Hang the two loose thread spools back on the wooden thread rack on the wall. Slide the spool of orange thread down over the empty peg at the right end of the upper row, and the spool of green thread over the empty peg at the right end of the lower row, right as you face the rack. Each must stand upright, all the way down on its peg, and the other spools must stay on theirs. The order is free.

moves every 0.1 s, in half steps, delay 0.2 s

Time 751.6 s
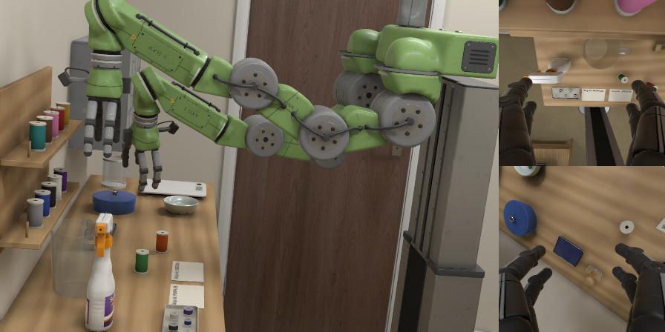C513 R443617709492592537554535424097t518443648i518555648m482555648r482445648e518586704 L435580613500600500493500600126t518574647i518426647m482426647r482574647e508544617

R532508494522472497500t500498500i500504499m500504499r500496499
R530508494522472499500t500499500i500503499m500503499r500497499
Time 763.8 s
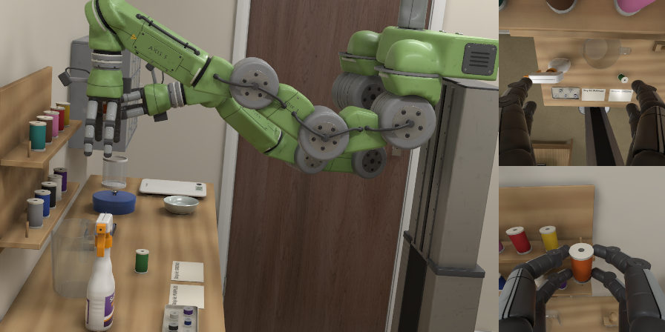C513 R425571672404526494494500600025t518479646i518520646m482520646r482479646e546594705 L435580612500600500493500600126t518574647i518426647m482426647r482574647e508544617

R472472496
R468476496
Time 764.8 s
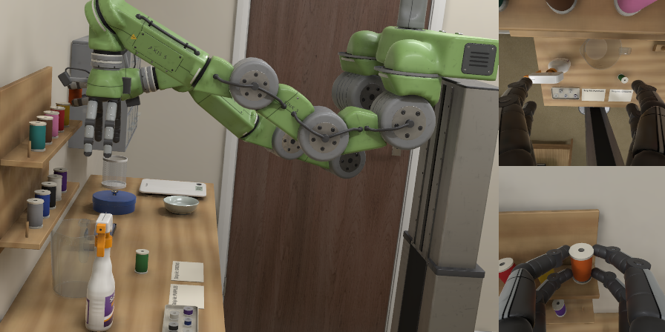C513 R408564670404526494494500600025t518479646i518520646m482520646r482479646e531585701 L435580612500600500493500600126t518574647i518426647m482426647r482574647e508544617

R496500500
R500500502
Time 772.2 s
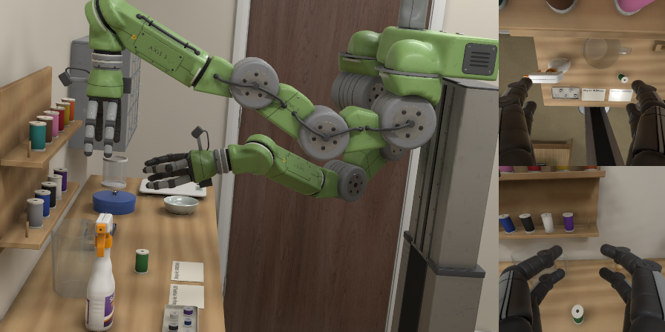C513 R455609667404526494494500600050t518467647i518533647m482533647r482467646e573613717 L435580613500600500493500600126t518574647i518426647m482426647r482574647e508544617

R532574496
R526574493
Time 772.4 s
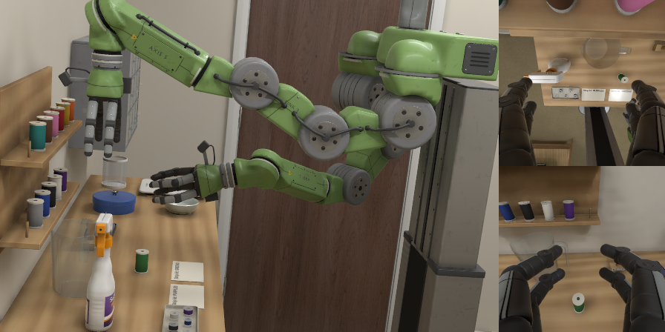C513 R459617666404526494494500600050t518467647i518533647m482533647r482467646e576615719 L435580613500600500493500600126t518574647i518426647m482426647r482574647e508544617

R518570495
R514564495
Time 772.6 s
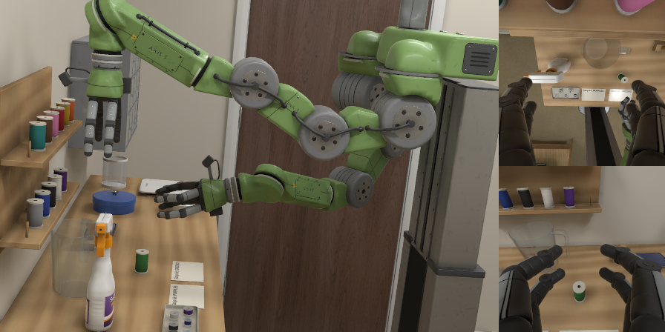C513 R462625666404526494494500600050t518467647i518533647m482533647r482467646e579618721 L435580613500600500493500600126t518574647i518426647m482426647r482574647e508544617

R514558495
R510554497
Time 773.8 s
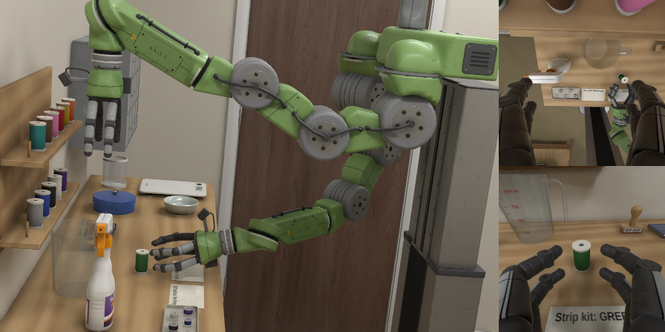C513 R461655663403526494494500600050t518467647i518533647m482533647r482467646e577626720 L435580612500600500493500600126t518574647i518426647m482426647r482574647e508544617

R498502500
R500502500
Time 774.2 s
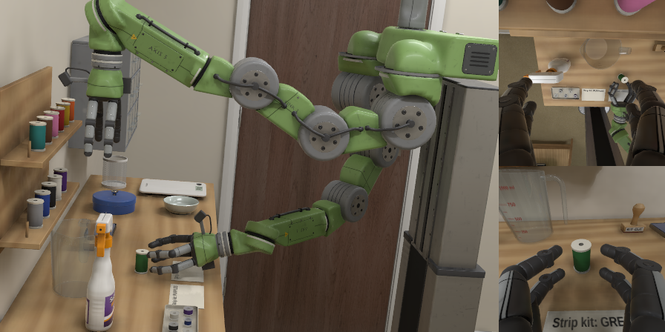C513 R460656663404526494494500600050t518467647i518533647m482533647r482467646e576627719 L435580612500600500493500600126t518574647i518426647m482426647r482574647e508544617

hold
R500500500t500501500i500498500m500498500r500501500
R496500500t500505499i500493499m500493499r500507499
R488502501t500502500i500498500m500498500r500502500
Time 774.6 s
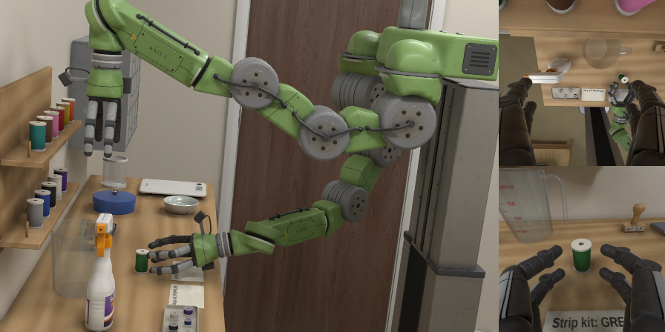C513 R460656663404526494494500600050t518467647i518533647m482533647r482467646e576627719 L435580612500600500493500600126t518574647i518426647m482426647r482574647e508544617

R484504501t500503500i500496500m500497500r500503500
R484504499t500500501i500501500m500501500r500499500
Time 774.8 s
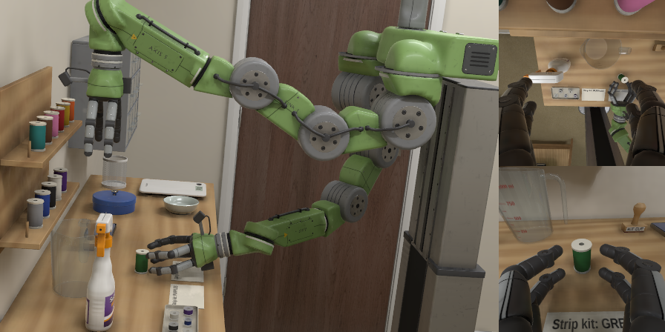C513 R459657663404526494494500600046t518469647i518531647m482531647r482469646e576627719 L435580613500600500493500600126t518574647i518426647m482426647r482574647e508544617

R486504499i500501500
R488502499m500501500
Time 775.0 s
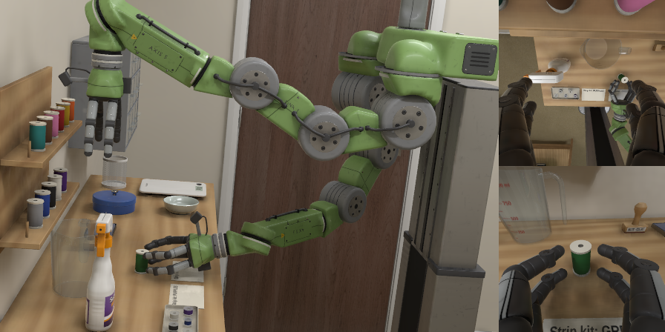C513 R457657663404526494494500600043t518470646i518529647m482529646r482470646e574627718 L435580613500600500493500600126t518574647i518426647m482426647r482574647e508544617

R492500500
R496500500t500500499
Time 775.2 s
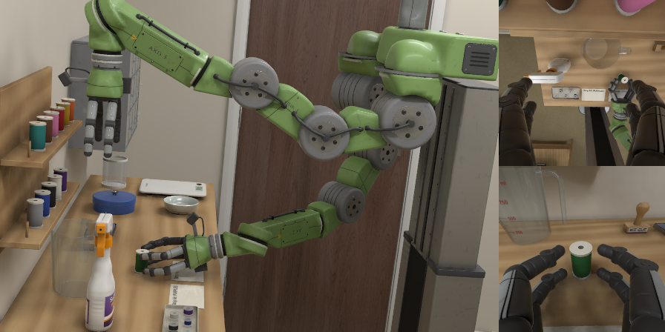C513 R455658663404526494494500600043t518470647i518529646m482529646r482470646e573627717 L435580612500600500493500600126t518574647i518426647m482426647r482574647e508544617

hold
hold
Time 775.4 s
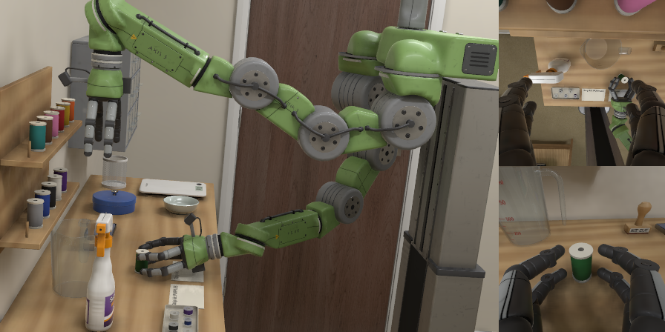C513 R454658663404526494494500600043t518470647i518530646m482529646r482470646e572627716 L435580612500600500493500600126t518574647i518426647m482426647r482574647e508544617

Rt500503500i500497500m500498500r500502500
Rt500504500i500495500m500495500r500504500
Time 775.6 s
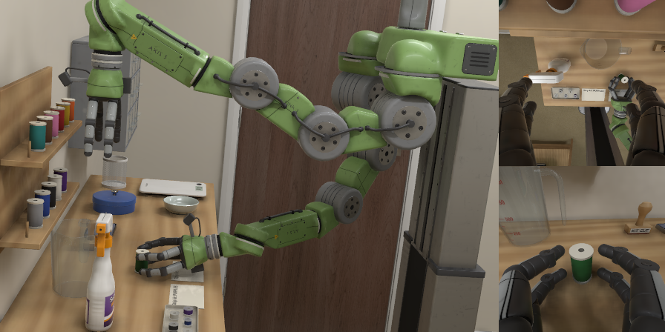C513 R454658663404526494494500600043t518470646i518530646m482529646r482470646e572627716 L435580612500600500493500600126t518574647i518426647m482426647r482574647e508544617

Rt500504500
Rt500504500i500495500m500495500r500504500
Rt500504500i500495500m500495500r500504500
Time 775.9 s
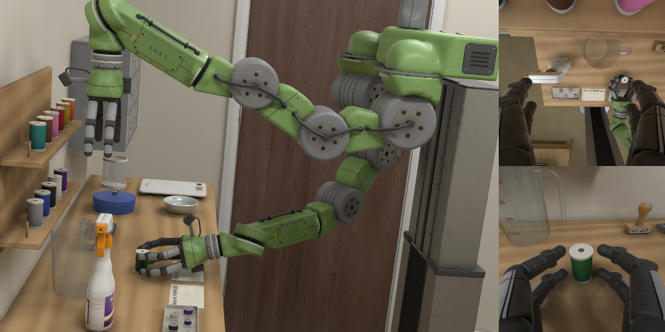C513 R454658663404526494494500600039t518473646i518527646m482528646r482471646e572627716 L435580612500600500493500600126t518574647i518426647m482426647r482574647e508544617

Rt500504500i500495500m500495500
Rt500504500i500495500m500495500r500504500
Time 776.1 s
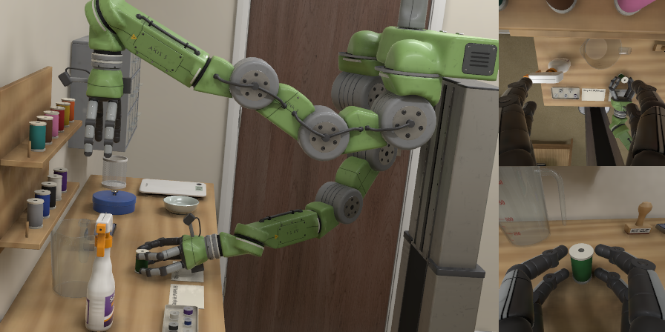C513 R454658663404526494494500600034t518475646i518525646m482525646r482474646e572627716 L435580612500600500493500600126t518574647i518426647m482426647r482574647e508544617

Rt500504500i500495500m500495500
Rt500499500i500501500m500500501r500504501
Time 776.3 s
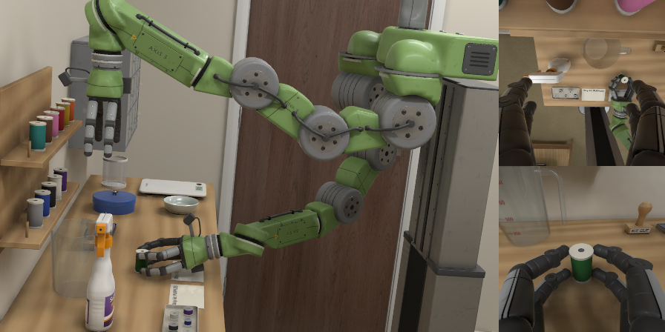C513 R454658663404526494494500600028t518477646i518522647m482522646r482476646e572627716 L435580612500600500493500600126t518574647i518426647m482426647r482574647e508544617

Rt500501499i500498499m500498499r500501500
Rt500505498i500492497m500493497r500505498
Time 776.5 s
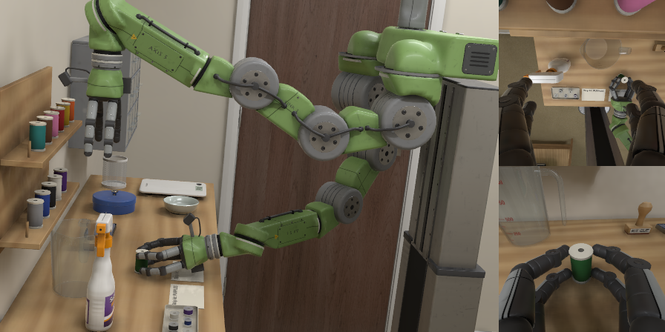C513 R454658663404526494494500600027t518478647i518521647m482520647r482477646e572627716 L435580613500600500493500600126t518574647i518426647m482426647r482574647e508544617

Rt500509498i500487496m500487496r500510497
Rt500510497i500487496m500487496r500512496
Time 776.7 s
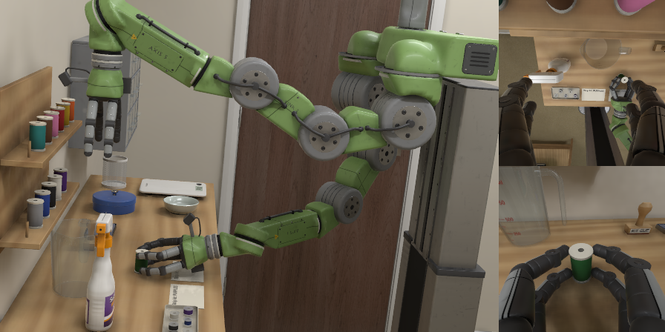C513 R454658663404526494494500600028t518477647i518521647m482521647r482478647e572627716 L435580612500600500493500600126t518574647i518426647m482426647r482574647e508544617

hold
hold
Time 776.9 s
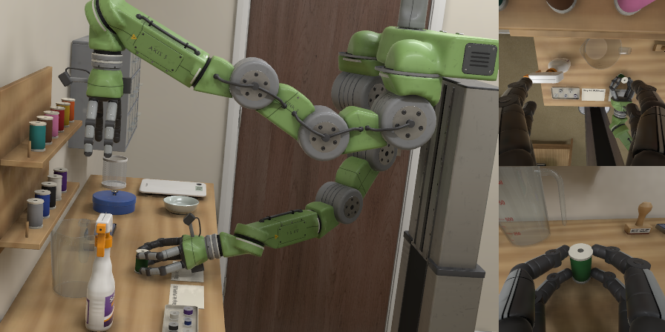C513 R454658663404526494494500600025t518479646i518519646m482519646r482478646e572627716 L435580612500600500493500600126t518574647i518426647m482426647r482574647e508544617

hold
hold
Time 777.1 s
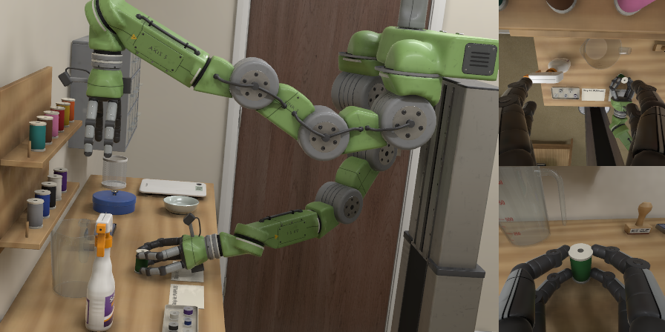C513 R454658663404526494494500600024t518479646i518519646m482518646r482479646e572627716 L435580613500600500493500600126t518574647i518426647m482426647r482574647e508544617

hold
R502494502
R500490502
R500482500
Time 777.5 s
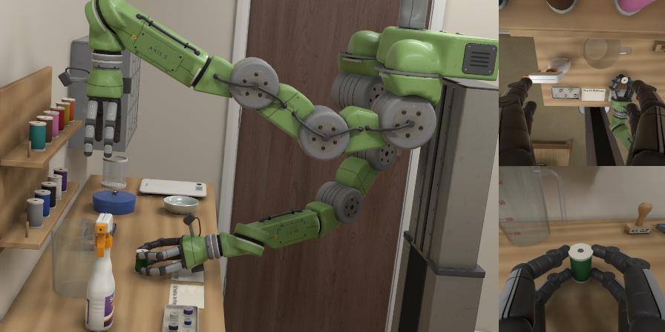C513 R454658663404526494494500600024t519479646i518519646m482518646r482479646e572627716 L435580612500600500493500600126t518574647i518426647m482426647r482574647e508544617

R500472500
R498462502
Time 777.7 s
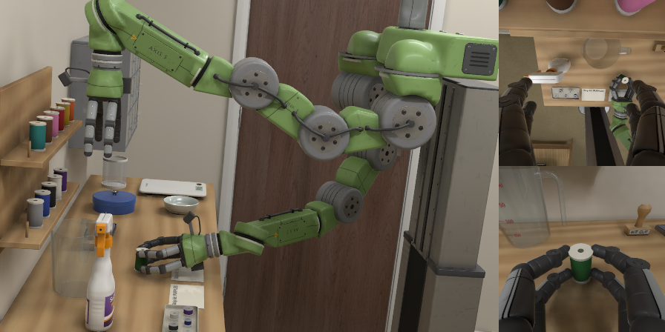C513 R453657663404526494494500600024t519479646i518519646m482519646r482479646e572627716 L435580612500600500493500600126t518574647i518426647m482426647r482574647e508544617

R496456504
R494446506
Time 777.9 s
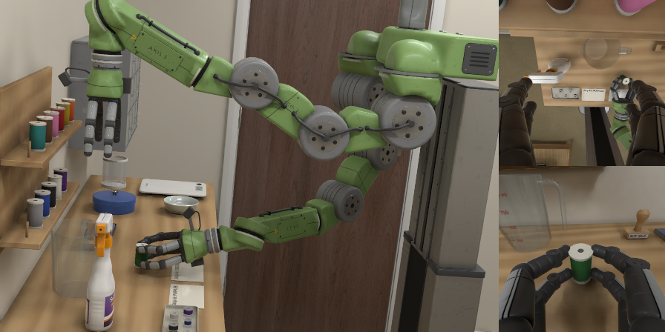C513 R453653663404526494494500600024t519479646i518519646m482518646r482479646e572626716 L435580612500600500493500600126t518574647i518426647m482426647r482574647e508544617

R489440509500500498500
R483438511
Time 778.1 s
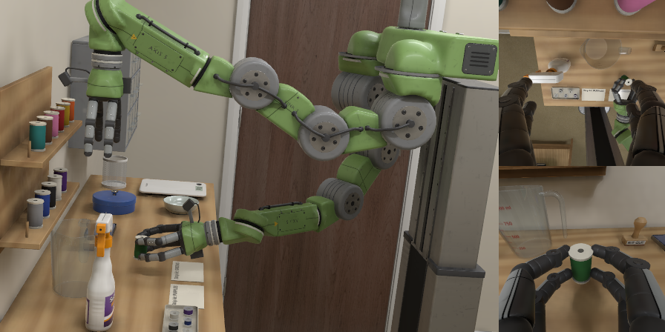C513 R452648663404526494494500600024t519479646i518519646m482519646r482479646e572625716 L435580612500600500493500600126t518574647i518426647m482426647r482574647e508544617

R477438513
R473438513
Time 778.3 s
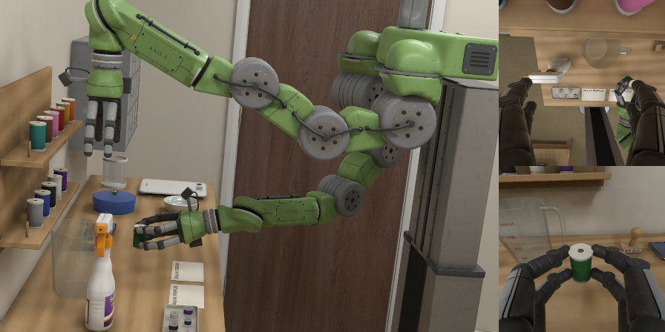C513 R451642664404527494494500600024t519479646i518519646m482518646r482479646e572623716 L435580612500600500493500600126t518574647i518426647m482426647r482574647e508544617

R471442512
R469444512500500498500
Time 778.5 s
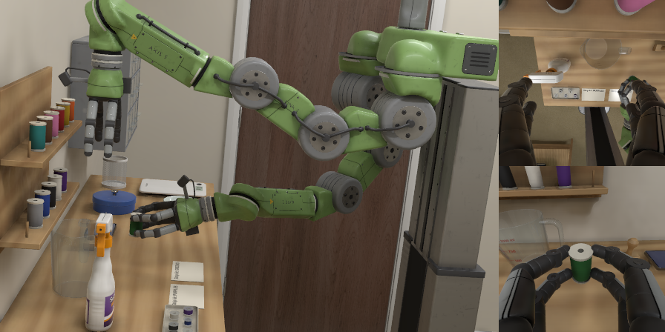C513 R448635666404527494494500600024t519479646i518519646m482519646r482479646e571620716 L435580613500600500493500600126t518574647i518426647m482426647r482574647e508544617

R465444514
R463446514
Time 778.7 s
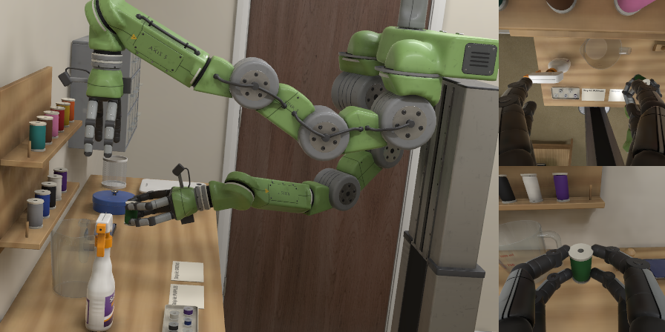C513 R444629667404527494494500600024t519479646i518519646m482518646r482479646e569618715 L435580613500600500493500600126t518574647i518426647m482426647r482574647e508544617

R463448514
R463452512502500498500
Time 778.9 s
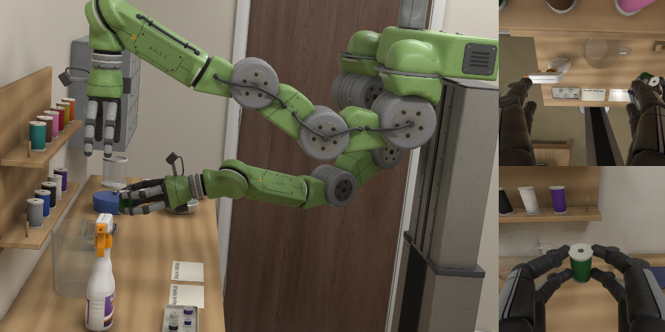C513 R440623669404528494494500600024t519479646i518519646m482519646r482479646e566616713 L435580612500600500493500600126t518574647i518426647m482426647r482574647e508544617

R464458508
R465464508
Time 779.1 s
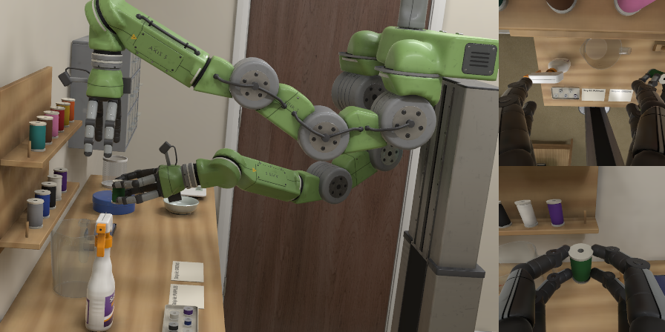C513 R435617670404528494494499600024t519479646i518519646m482519646r482479646e563613712 L435580613500600500493500600126t518574647i518426647m482426647r482574647e508544617

R472470506
R478478505
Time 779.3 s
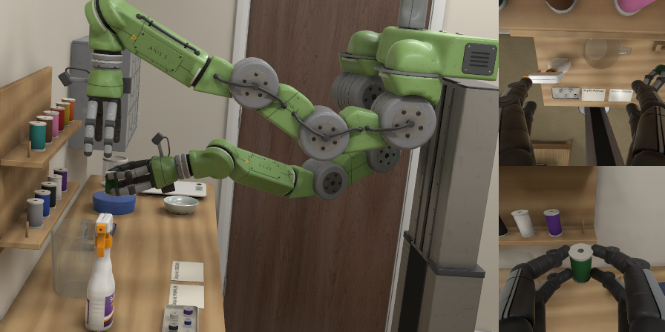C513 R431613671404529494494499600024t519479646i518519646m482518646r482479646e559611711 L435580613500600500493500600126t518574647i518426647m482426647r482574647e508544617

R484484503
R490488501
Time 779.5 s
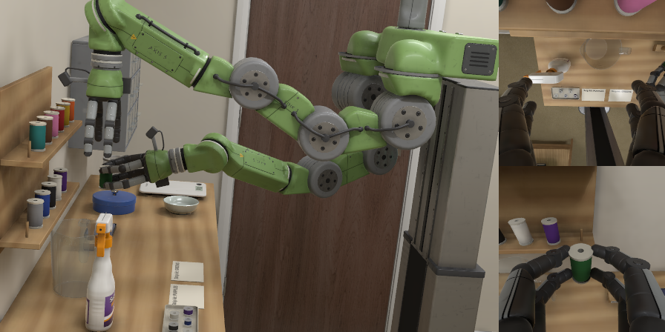C513 R428610671404529494494499600024t519479646i518519646m482518646r482479646e556609710 L435580612500600500493500600126t518574647i518426647m482426647r482574647e508544617

R496494502
R500496500
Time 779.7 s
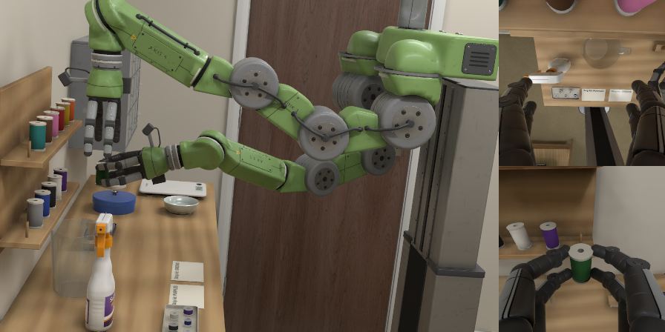C513 R426609671404529494494499600024t519479646i518519646m482518646r482479646e554608709 L435580612500600500493500600126t518574647i518426647m482426647r482574647e508544617

hold
hold
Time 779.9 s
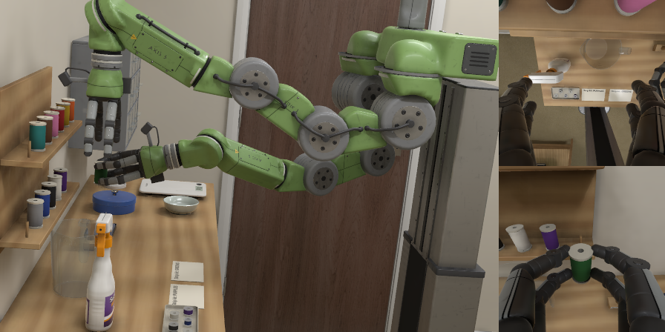C513 R425609671404529494494499600024t519479646i518519646m482518646r482479646e553608709 L435580612500600500493500600126t518574647i518426647m482426647r482574647e508544617

R502498502
hold
R500494502
R498490502
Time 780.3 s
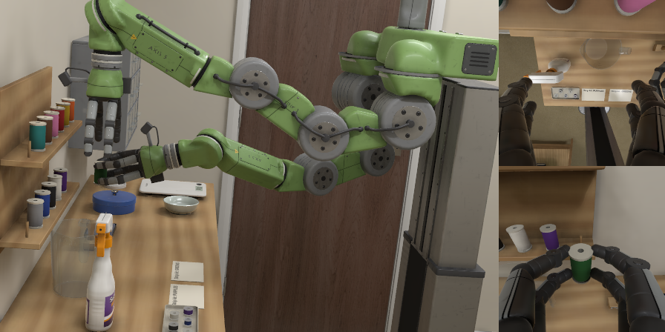C513 R425609671404529494494499600024t519479646i518519646m482518646r482479646e553608709 L435580612500600500493500600126t518574647i518426647m482426647r482574647e508544617

R492484500
R488480499
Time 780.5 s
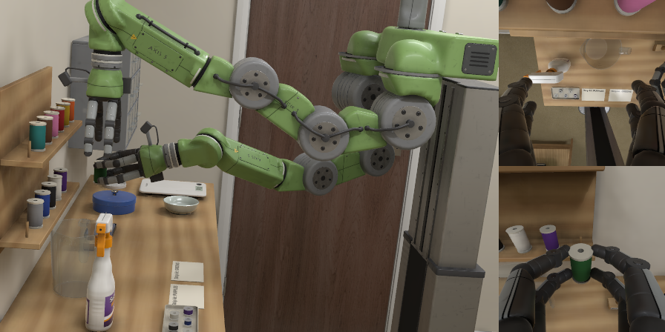C513 R425608671404528494494499600024t519479646i518519646m482518646r482479646e553608709 L435580613500600500493500600126t518574647i518426647m482426647r482574647e508544617

R478476499
R470474498
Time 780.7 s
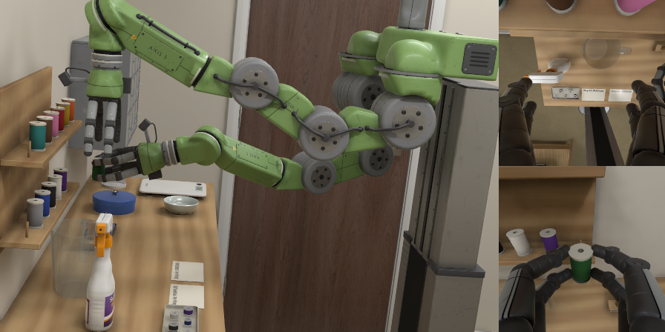C513 R423606671404528494494499600024t519479646i518519646m482518646r482479646e552607708 L435580613500600500493500600126t518574647i518426647m482426647r482574647e508544617

R466478498
R462486500
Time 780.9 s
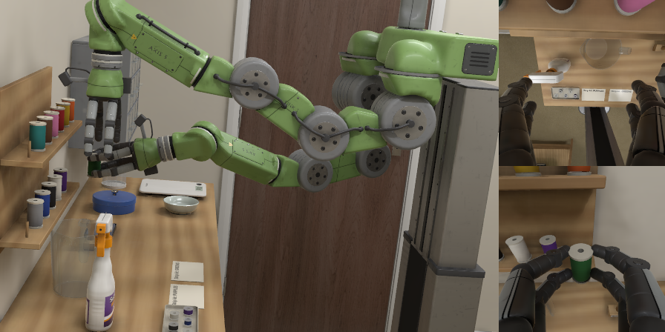C513 R420604671404528494494499600024t519479646i518519646m482518646r482479646e549606707 L435580613500600500493500600126t518574647i518426647m482426647r482574647e508544617

R464490500
R468496498
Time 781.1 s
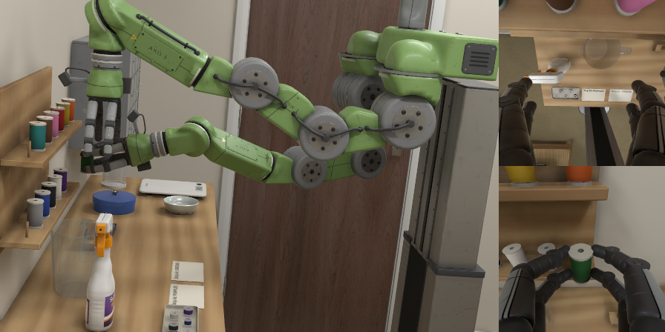C513 R416602671404529494494499600024t519479646i518519646m482518646r482479646e545604706 L435580612500600500493500600126t518574647i518426647m482426647r482574647e508544617

R472498498500500500500
R476500501
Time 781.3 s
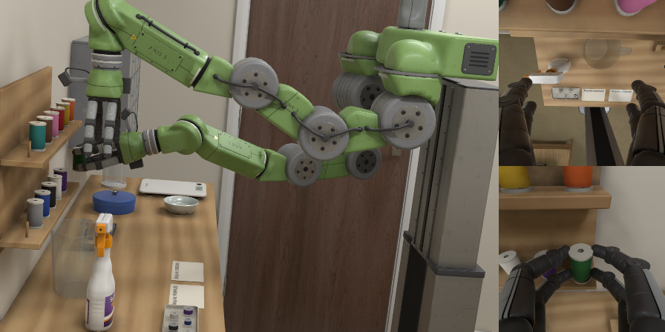C513 R412601671404529494494499600024t519479646i518519646m482518646r482479646e542602705 L435580612500600500493500600126t518574647i518426647m482426647r482574647e508544617

R482504501
R486504501
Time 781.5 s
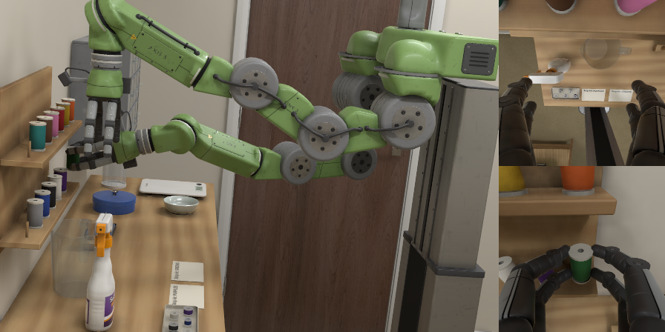C513 R408601670404529494494499600024t519479646i518519646m482518646r482479646e538601704 L435580612500600500493500600126t518574647i518426647m482426647r482574647e508544617

R492502502
R498500500i500489497r500512495
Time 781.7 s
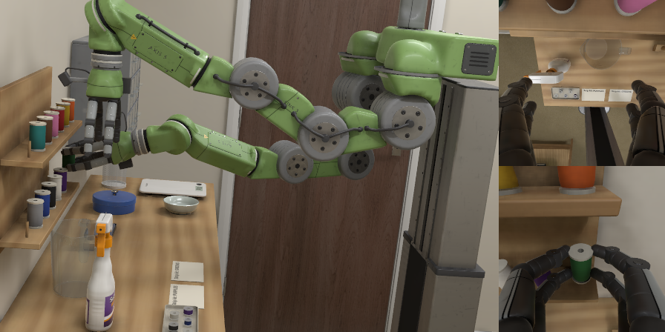C513 R406602670404529494494499600024t519479646i518519646m482518646r482479646e536600704 L435580612500600500493500600126t518574647i518426647m482426647r482574647e508544617

hold
hold
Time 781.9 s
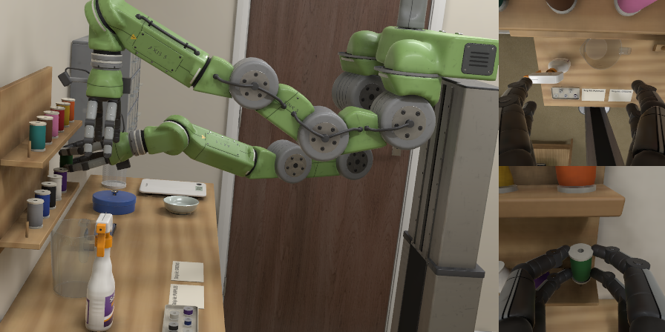C513 R405602670404529494494499600024t519479646i518519646m482519646r482479646e535600703 L435580612500600500493500600126t518574647i518426647m482426647r482574647e508544617

R502498502
hold
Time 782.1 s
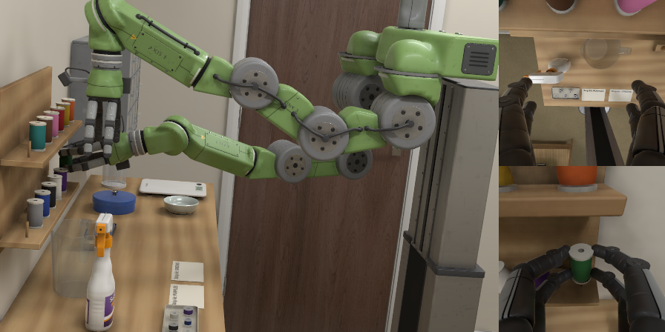C513 R405602670404529494494499600024t519479646i518520647m482519646r482479645e535600703 L435580612500600500493500600126t518574647i518426647m482426647r482574647e508544617

hold
R504500500
R504502498
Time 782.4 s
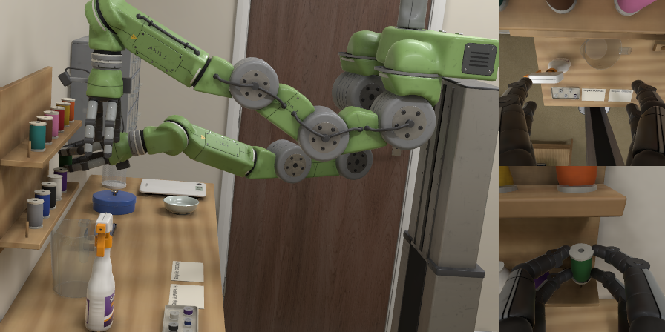C513 R405602670404529494494499600024t519480646i518520647m482519646r482479645e535600703 L435580612500600500493500600126t518574647i518426647m482426647r482574647e508544617

hold
hold
